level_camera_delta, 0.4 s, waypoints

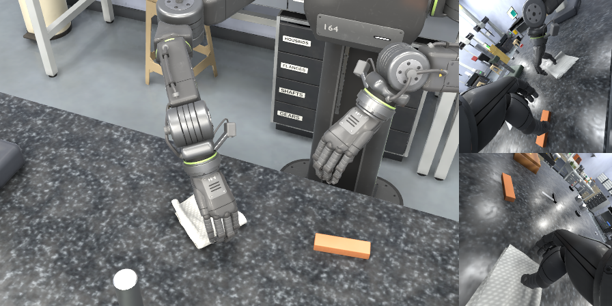R -21 799 646, -7 99 12, 51 14 -85, 49, tips 12 9 104, 18 70 105, 3 70 105, -10 70 102, -23 72 92. L 182 689 682, 0 100 0, 85 0 53, 49, tips 13 -8 104, 18 -70 105, 3 -70 105, -10 -70 102, -23 -72 92. Camera 836, 0 70 72, 100 0 0

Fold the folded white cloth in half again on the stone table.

R474443501494531500501t500500500i501500500m500500500r500501500l500499500 L500500500500500500501t500500500m500500500r500500500l500500500
